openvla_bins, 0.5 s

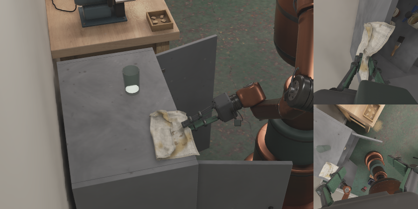R 187 -568 1907, 3 75 66, 53 -57 62, 138. L 122 81 1780, -88 46 11, 41 61 68, 24. Camera 2177, -3 -75 -67

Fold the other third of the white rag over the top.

128 128 128 128 128 128 255 128 128 127 132 139 115 18
